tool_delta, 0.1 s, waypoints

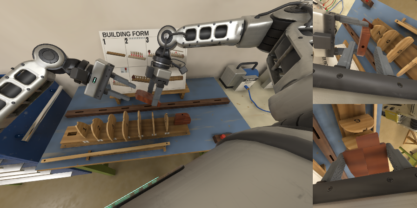R -18 311 281, -27 86 -43, 26 -37 -89, 81. L -95 260 261, 82 57 1, -50 74 -45, 40. Base. Head -25 52. Camera 503, 0 78 62, 100 0 0

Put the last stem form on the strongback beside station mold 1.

R501500500501500500490 L499498512500499499500 B500500500
